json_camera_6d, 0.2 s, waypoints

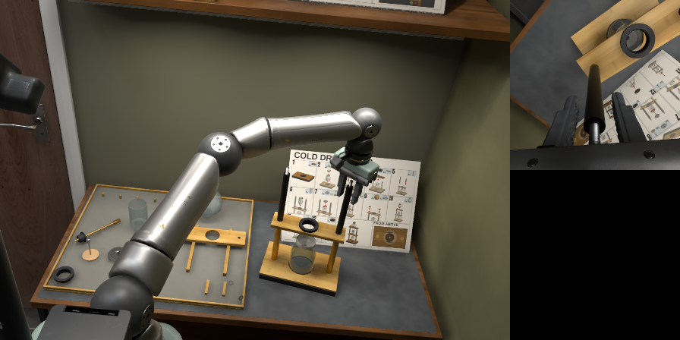R 248 68 1321, -8 80 59, -73 -45 51, 34. Base. Camera 1910, 8 -81 -59
{"arm": {"position": [0.248, 0.068, 1.321], "rotation": [-0.674, 0.393, -0.625, -0.734, -0.449, 0.510], "gripper": 0.034}, "base": [0.000, 0.000, 0.000]}

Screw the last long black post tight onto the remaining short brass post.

{"arm": {"position": [0.248, 0.068, 1.321], "rotation": [-0.672, 0.396, -0.625, -0.736, -0.448, 0.508], "gripper": 0.035}, "base": [0.000, 0.000, 0.000]}
